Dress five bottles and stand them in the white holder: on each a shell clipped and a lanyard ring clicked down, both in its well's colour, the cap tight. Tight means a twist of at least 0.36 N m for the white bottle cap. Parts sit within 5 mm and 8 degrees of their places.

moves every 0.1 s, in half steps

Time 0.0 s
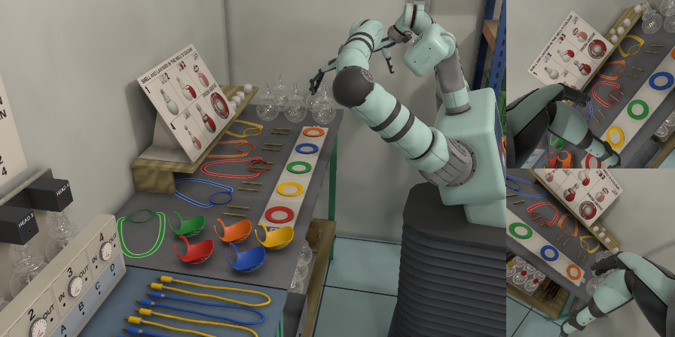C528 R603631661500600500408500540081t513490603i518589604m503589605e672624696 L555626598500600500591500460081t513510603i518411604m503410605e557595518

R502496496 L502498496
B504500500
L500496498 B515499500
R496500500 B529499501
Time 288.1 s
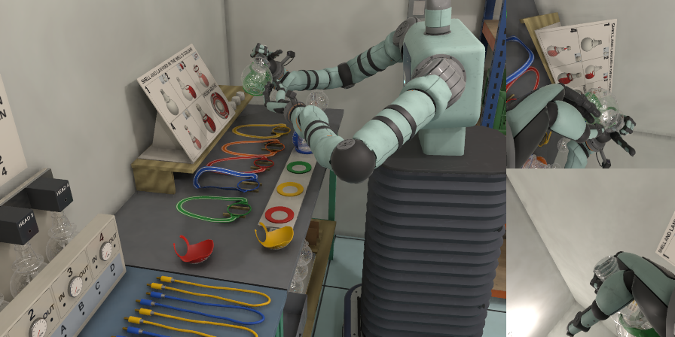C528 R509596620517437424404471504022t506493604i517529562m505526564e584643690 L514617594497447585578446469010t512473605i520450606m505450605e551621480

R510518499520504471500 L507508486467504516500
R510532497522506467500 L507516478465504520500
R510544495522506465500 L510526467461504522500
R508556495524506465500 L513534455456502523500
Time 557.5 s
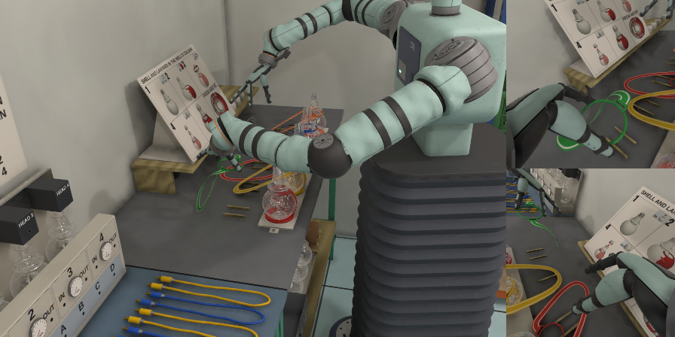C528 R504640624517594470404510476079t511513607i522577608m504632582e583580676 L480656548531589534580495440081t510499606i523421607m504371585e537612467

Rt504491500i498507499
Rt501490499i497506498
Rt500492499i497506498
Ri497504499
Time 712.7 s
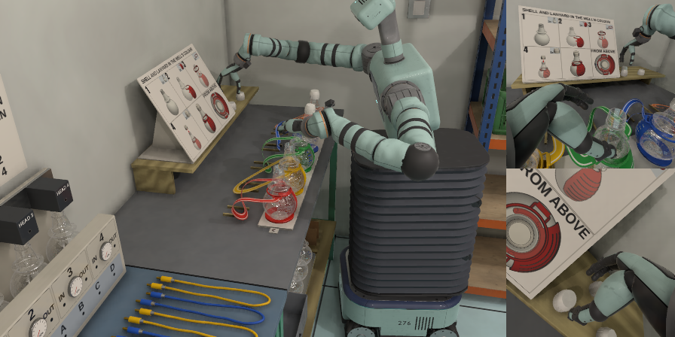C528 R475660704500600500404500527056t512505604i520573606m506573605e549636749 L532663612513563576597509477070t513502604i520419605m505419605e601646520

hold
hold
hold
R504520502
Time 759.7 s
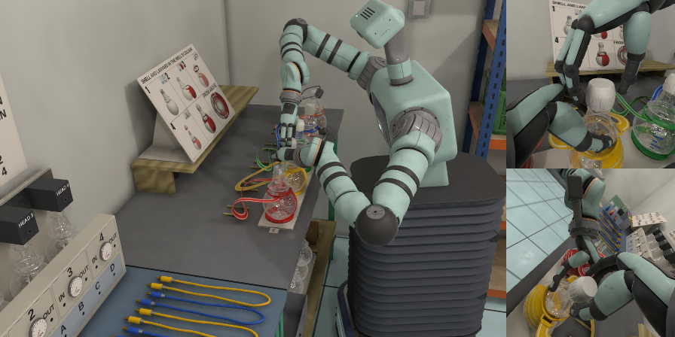C528 R525659585499600501466500406046t512509604i520569605m505568605e537601679 L524673584513564576597509476042t514491605i520442605m505432604e565661476

R502498500500418498500
R502498500498416498500
R502498500498416498500
R504498500500418498500
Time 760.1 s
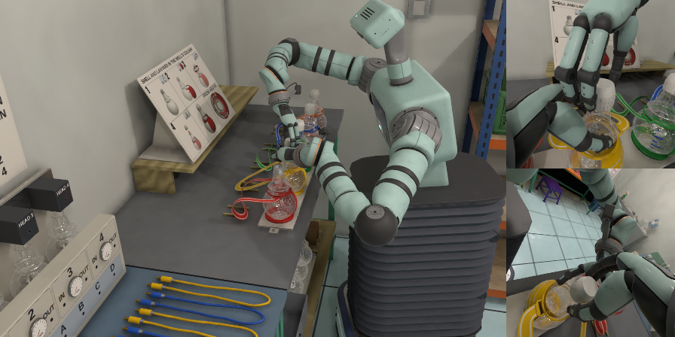C528 R524659585500600500528500404047t512509604i520569605m506569605e531617676 L524673584513564576597508476042t514491605i520442605m505432604e565661477

R504498500500424500500
R502498500500452500500
R502498500
hold
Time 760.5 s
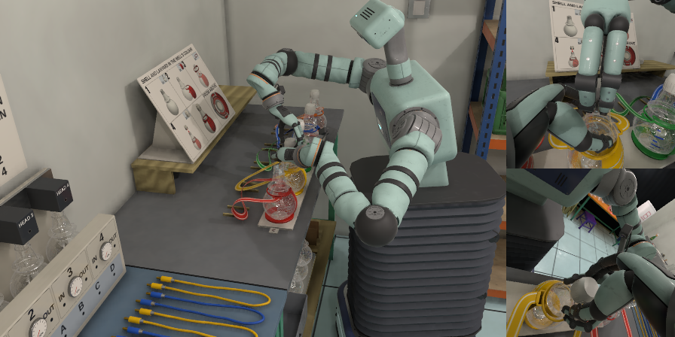C528 R525659585500600500567500426047t512509604i520569605m506569605e528622669 L524673584513564576597508476042t514491605i520442605m505432604e565661477

hold
R502498502500502500500t500504500i500497500m500497500
R502498502500504500500t500506500i500495500m500495500 Lt500476496i498512497m500510498
Ri500495500m500495500
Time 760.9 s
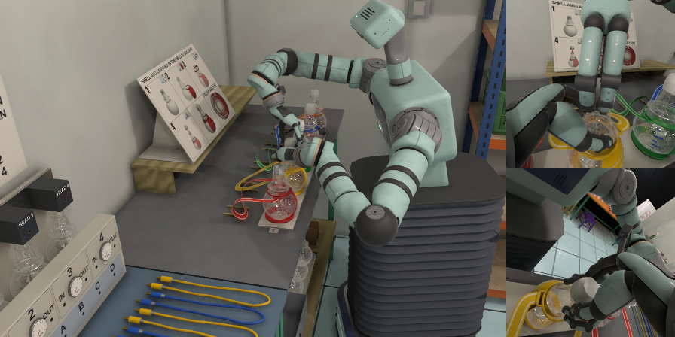C528 R525659585500600500566500425042t512512604i520566605m506567606e528622670 L524673584513564576597508476042t514491605i520442605m505433604e565661477

Rt500505500i500495500m500495500
Rt500504500i500495500m500495500
Rt500504500i500495500m500494500
Rt500504500i500501500m500500499
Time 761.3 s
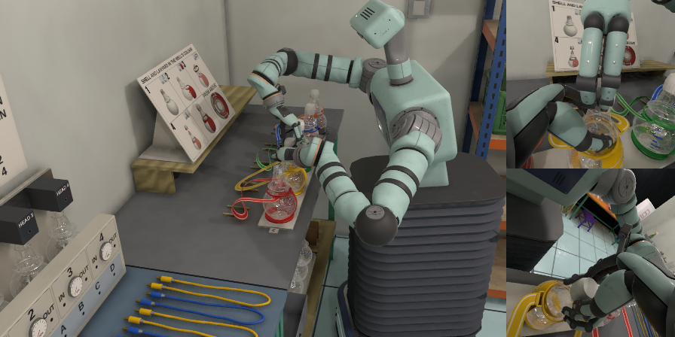C528 R525659585500600500566500425033t513517604i520562605m506562606e528622670 L524673584513564576597508476041t514491605i520442605m506433605e565661477

R502498502500506500500t500503500i500498500m500497499
R502498502500538500500t501512498i499494499m500493498e508484527
R502500502500574500500t502520494i499488497m499488496
R502498502500590500500t503523493i499487497m499487496
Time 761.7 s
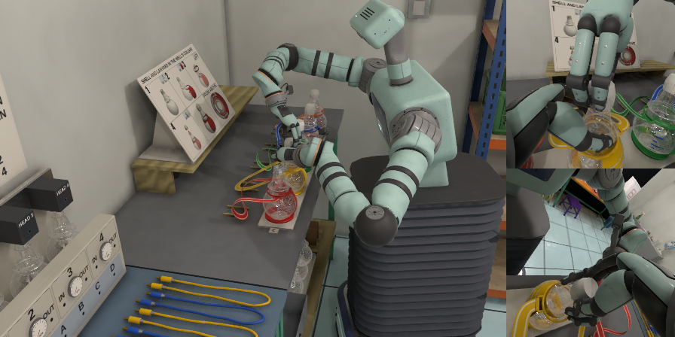C528 R525660585500600501541500409030t512519604i520561605m506561605e530618675 L524673584513564576597508476041t514491605i520442605m506432605e565661477

R502498502500594500500t503524493i499487497m499486496
R500498502500594502500
R500498500498594502500i498488497
R502498500498594500500
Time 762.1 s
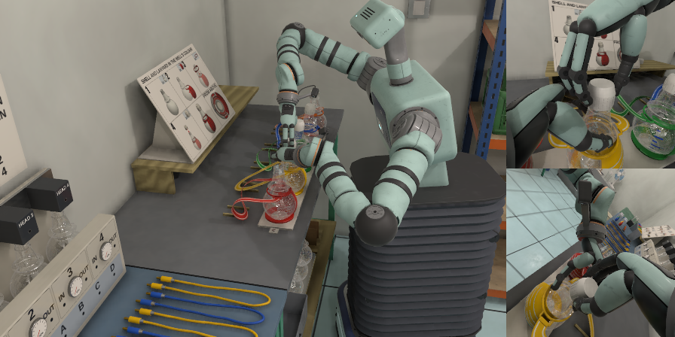C528 R525660585500600500471501404029t514518605i521559605m505560605e537601679 L524673584513564576597508476041t514491605i520441605m506432605e565661477

R502498502500594500500
R500498500500594502500
R500498500500596502500
R502498500500596500500e542434402
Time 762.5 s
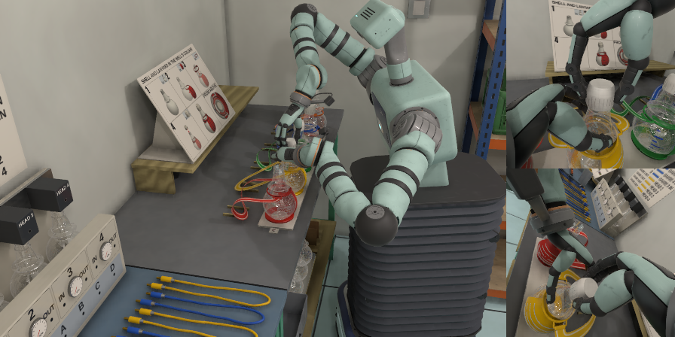C528 R525660585500600500415500448029t514518605i520559605m505560605e545584665 L524673584513564576597508476041t514491605i520441605m506432605e565661477

R502498500500594500500t501524492m500488496
R500498500500594502500
R500498502500588502500
R502498502500554502500
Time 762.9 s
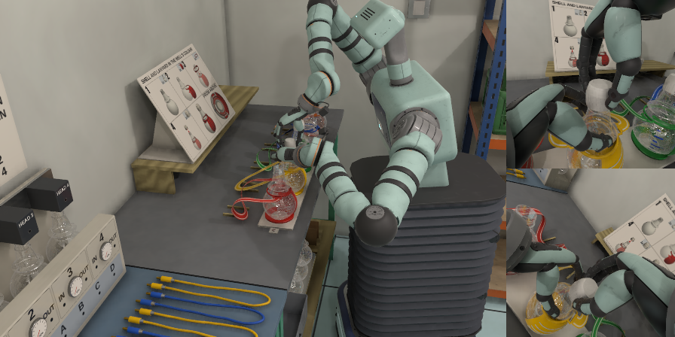C528 R524660585500600500401500516029t513518604i520559605m505560605e556573642 L524673584513564576597508476041t514490605i520441606m506432605e565661477

R502498502500518500500
hold
R502496504500500500500
hold
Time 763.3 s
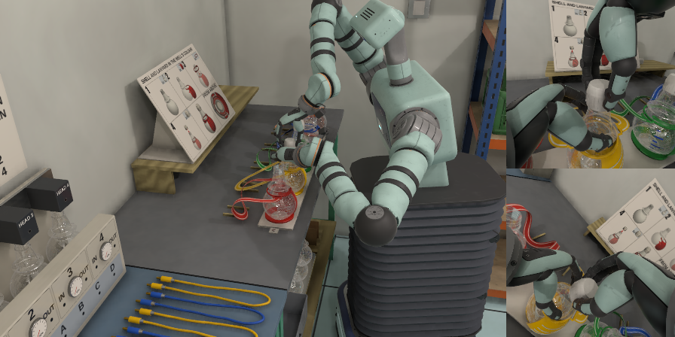C528 R524660585500600500403500524029t513518604i520559605m505560605e558573640 L524673584513564576597508476041t514491605i520441606m506432605e565661477

R502498500t500519495i499492498m500491497
R502498500500498500500t500507499i500497499m500497499
R502498502500496500500t500499500i500501500m500501500
Rt500499500i500501500m500501500
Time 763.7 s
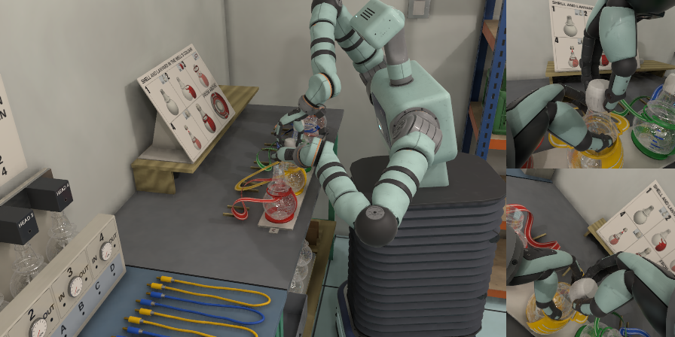C528 R524660585500600500403500522031t513517605i521560605m505560605e558573640 L524673584513564576597508476041t514491605i520441606m506432605e565661477

Rt500499500i500502500m500502500
Rt500498500i500502500m500502500
R502496502500494500500t500495500i500506500m500506500
R502496502500464500500t499492500i499507500m500507500
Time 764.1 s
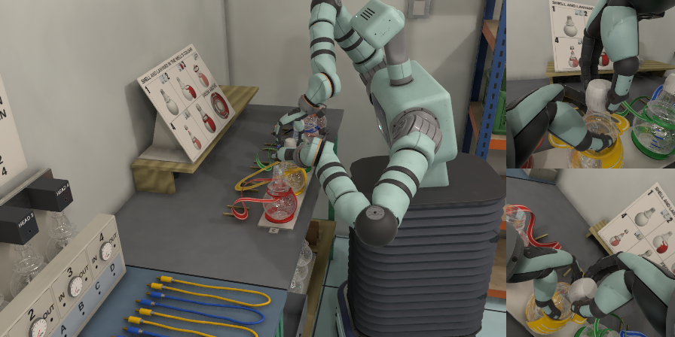C528 R524660585500600500401500516039t513513605i521564605m506565605e557573641 L524673584513564576597509476041t514491605i520441605m506432605e565661477

R502498502500430500500t499495500
R502498504500414500500
R502498504498410500500
R502498502498410500500i500501500
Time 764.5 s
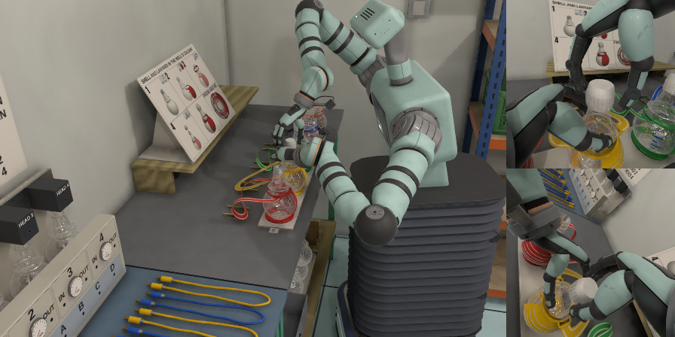C528 R525660585500600500408500461047t513509605i520568605m505569605e547581660 L524673584513564576597508476041t514491605i520441605m506432605e565661477

R502498502500410500500
R502498502500410498500t500501500
R502498500498410498500
R502498500498410500500
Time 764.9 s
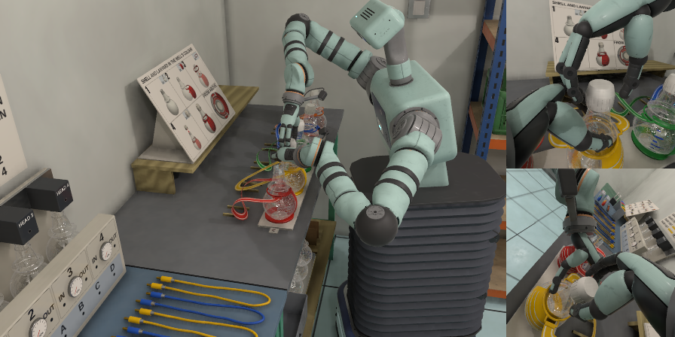C528 R525660585500600501462501408046t513509605i520569605m505568605e540595677 L524673584513564576597508476041t514491605i520441605m506432605e565661476

R500498502498408500500
R502498500500408498500m500502500
R502498500500408498500
R504498498498408498500
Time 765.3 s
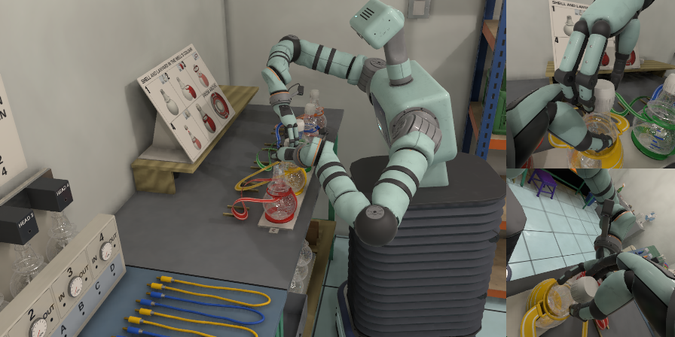C528 R524660585499600501531501405047t513510605i520569605m505570605e532613678 L524673584513564576597508476041t514491605i520442605m506432605e565661476

R504498498498416498500
R504498500500448498500
R504498500500482498500
Rm500499500
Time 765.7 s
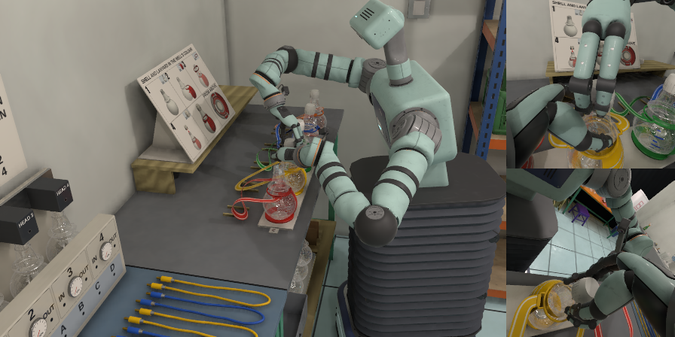C528 R525660585500600500559500419047t513510605i520569605m505570605e529621672 L524673584513564576597508476041t514491605i520442605m506432605e565661476

hold
Rt500503500i500497500m500497500 Lt501472494i498515495m499513497
Rt500505500i500495500m500495500 Lt502462488i497520493m499518495
R502496500500502500500m500495500 Lt502461487
Rt500505500i500495500m500495500 Lt502460487i497520493m499519495
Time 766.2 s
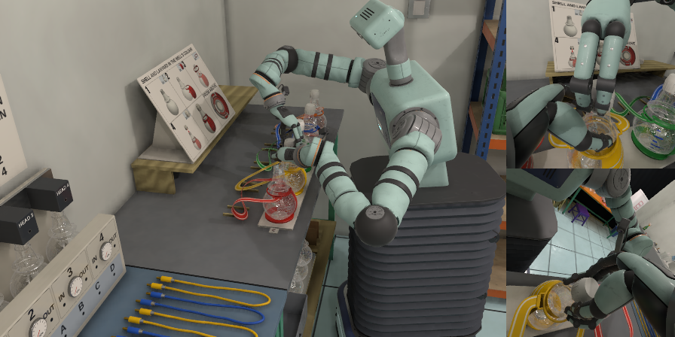C528 R525660585500600500558500419039t513513605i520565605m505565605e529621672 L524673584513564576597508476040t514490605i520442605m506433605e565661476

R502498502500502500500t500504500i500496500m500495500
Rt500504500i500496500m500495500
Rt500504500i500496500m501500500
Rt500500499i500501501m500499500
Rt501515497i499494499m500492498
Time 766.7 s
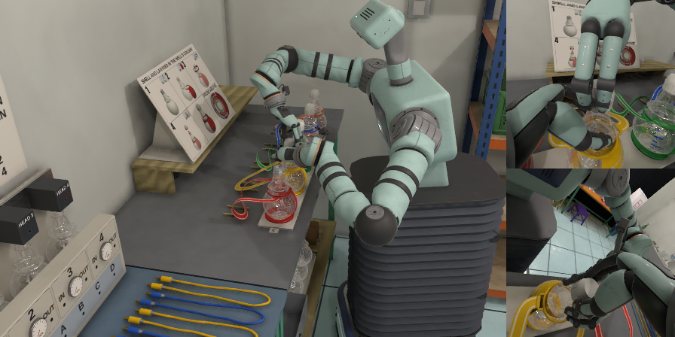C528 R525660585500600500558500418033t513517604i520562606m506563606e529621672 L524673584513564576597509476040t514490605i519442605m506433605e565661477

Rt502527492i499488497m499485495
R502498502500506500500t502525492m499486495e502492502
R500498502500540500500t502525492i499488497m499486495
R500498500502574500500t503526491i498487497m500485495
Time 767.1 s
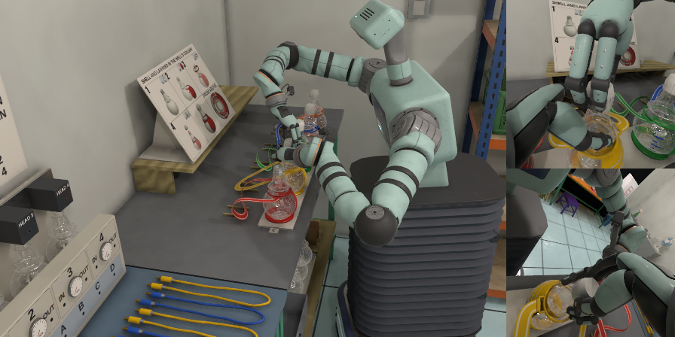C528 R525660585500600500539500408029t513520604i521560605m505562605e530618675 L524673584513564576597508476040t514490605i519442605m505433605e565661476

R502498502500590502500t503528490i498486496m500484494
R500500502500596502500t503531487i498484495m500482493
R500498502498596500500t503535484i498482494m499481492
R500498500498596500500t503536483i497482494m499480492
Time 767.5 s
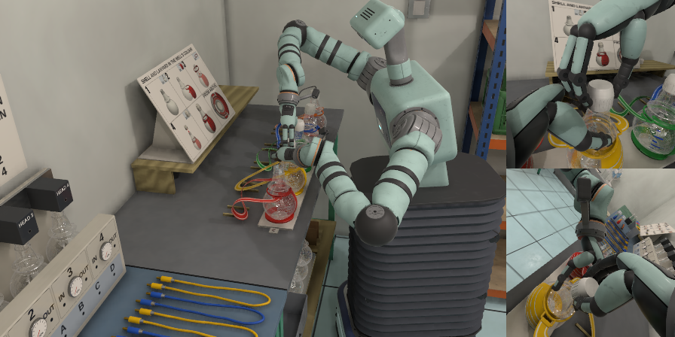C528 R525660585500600500477500403028t514520604i521559605m506561605e537601679 L524673584513564576597508476040t514489605i519442605m505432605e565661477

R500498500500596500500
R500498502500596500500t505533486i497485495m499482493
R500498502500596502500t509536484i496483495m499479492
R498498502500592502500t512535484m498478491
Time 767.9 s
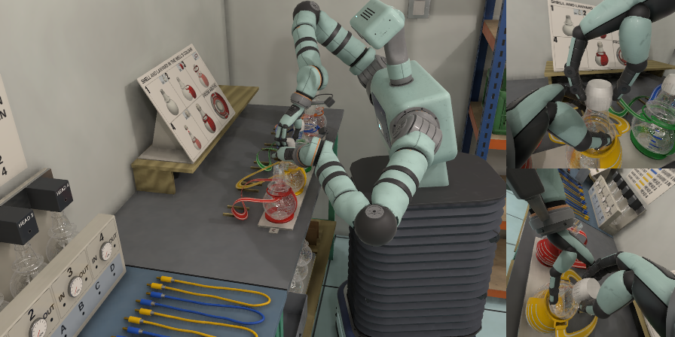C528 R525661585501600500418500442027t504521603i522558604m506562605e545583666 L524672585514564576597508475040t514488605i520441606m506431606e565661477

R498498502500558502500t515535484
R500498504502522502500t518535484
Rt520535483i496484494
hold
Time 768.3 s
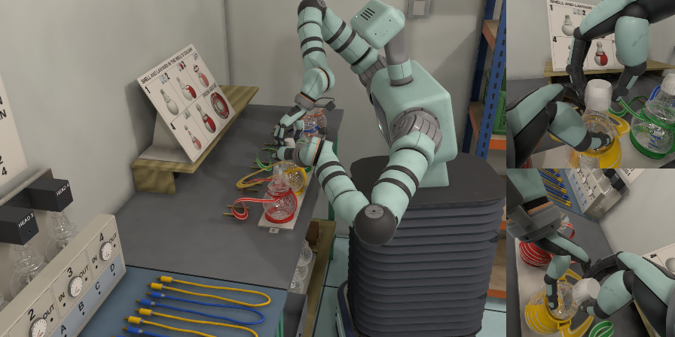C528 R525661585499600500407499464026t503521603i521558605m505561605e548579658 L524672585515564575596508475040t513488605i520440606m506431606e564660477

Rt521536483i496483494
hold
hold
Rt520537482i496482494
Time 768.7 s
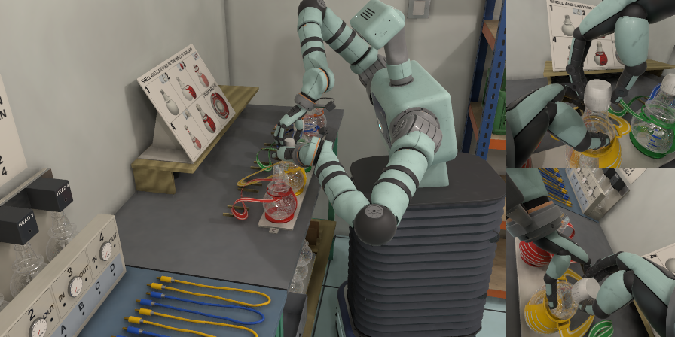C528 R525661585499600500407499464026t505521603i521558605m505561605e548579658 L524672585515564575596508475039t512488605i520440606m507431606e564660477

hold
hold
Rt520537481m500480491 L502498502500500500500
hold
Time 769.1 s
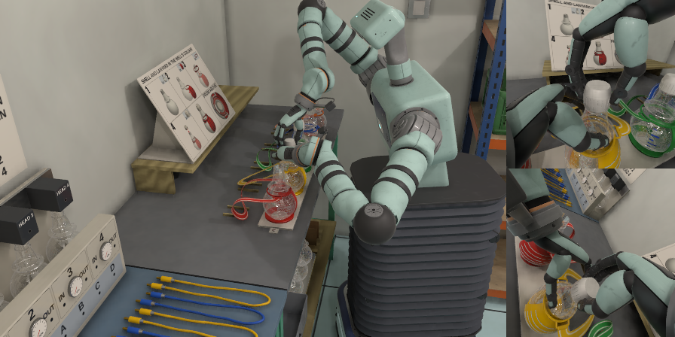C528 R525661585499600500407499464027t507520604i521559605m505560605e548579658 L524672585516564575596507473039t510488604i520441606m506431606e564660477

hold
hold
Rt518538481i496480493m499481492 L502498502500500500500
hold
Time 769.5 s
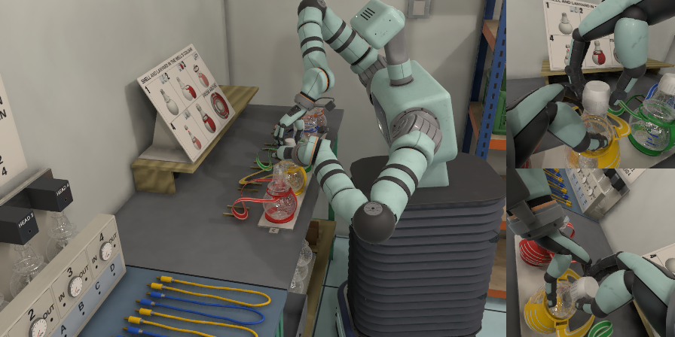C528 R524661585499600500407499464027t511520604i521560605m506560605e549579658 L525672585518564574596506472039t508487604i520441606m507431606e563659477

hold
hold
Rt516537482m498482493 Lt507464488m498521492
Rt516530487i496484495m498486495 Lt507471493i498515496m498516495
Rt514525491i496487496m499488496 Lt505492500i500497500m499503498
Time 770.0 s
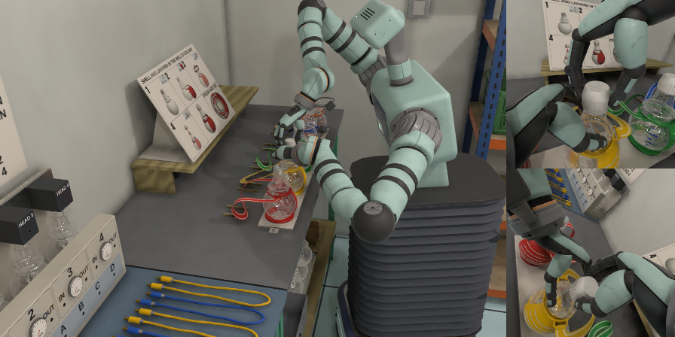C528 R524661585499600500407499464028t512520604i521560605m504560605e549579658 L525672585518564574596506472039t507487604i520441606m507430606e563658477

Rt512521493i497489497m500491497 Lt506511501i500482500m499491499
Rt511518495i497490498m500492498 Lt506515500i500478499m499489499
Rt501514497i499491499m500496499 Lt503517499i500481499m499488499
Rt494508499i500493499m501501500 Lt501514498i500492499m499494500
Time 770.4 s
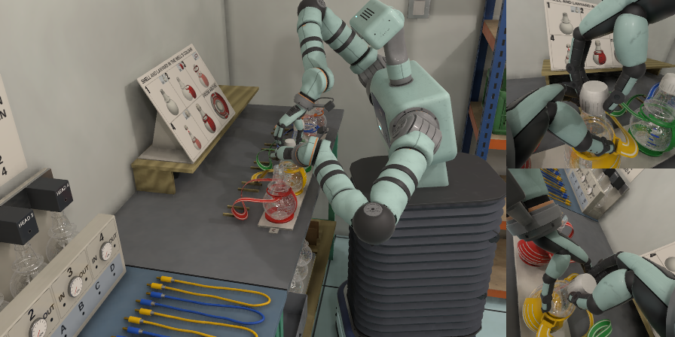C528 R524661585500600500406500465027t524520604i518562605m504557604e549579658 L524672585517564575596506473066t513500605i520421606m506421605e564659477

Rt492509498i500491498m501500500 Lt500504500m500498500
Rt493511498 Lt499499500m500501500
Rt496510497i499492498 Lm500501500
Rt498508498i500494499m501499499
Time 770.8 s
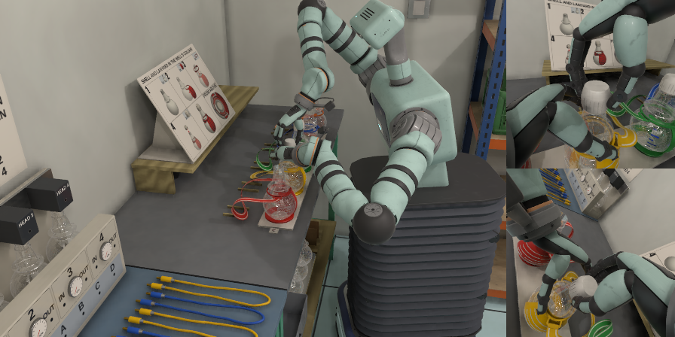C528 R524661585500600500406500465029t516519604i519562605m504559605e549579658 L524672585517564575596507473071t513503604i520419605m505419605e564659477

hold
Rt499508499
hold
hold
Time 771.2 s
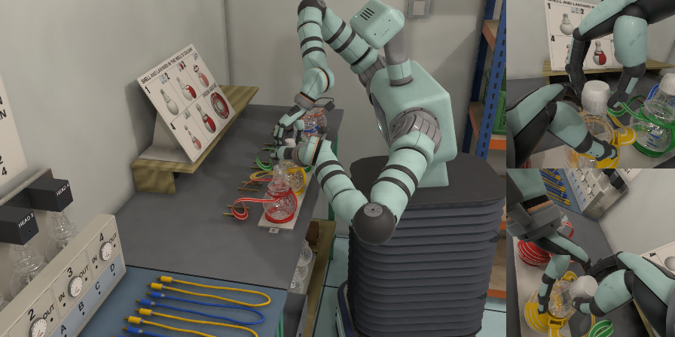C528 R524661585500600500406500465030t515518604i520562605m505560604e549579658 L524672585516564575596507473070t513502604i520419605m505419605e564659477

hold
R502496502t499505499i499497499m500499500
Rt500501500i500499500
Rt500499500i500501500m500501500
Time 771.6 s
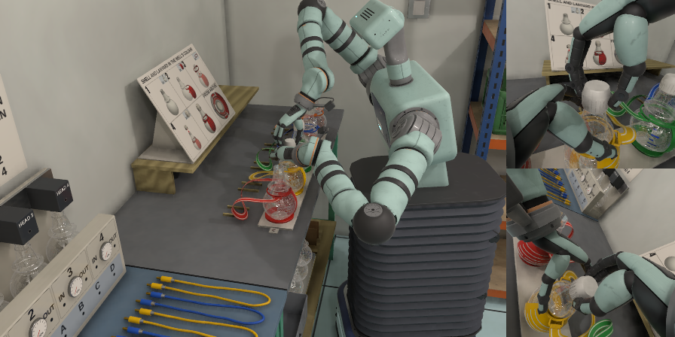C528 R524660585500600500406500465031t514518604i520562605m505560605e549579658 L524672585517564575596507473070t513502604i520419605m505419605e564659477

Rt501498500i500502500m500502500
Rt500498500i500502500m500503500
R502496502t500497500i500503500m500503500
R502494502t500492500i500507500m500507500
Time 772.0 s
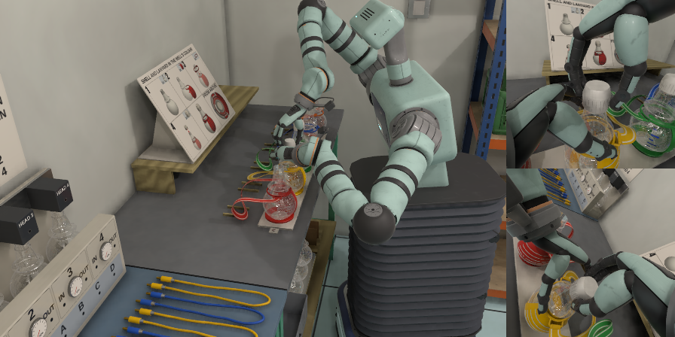C528 R524660585500600500406500465036t515516605i520564605m505563605e549579658 L524672585517564575596507473070t513502604i520419605m505419605e564659477

R502490500t499490500i500509500m500510500
R502482500t499491500
R504474502
R504468502t499498500 L502496498500496502500
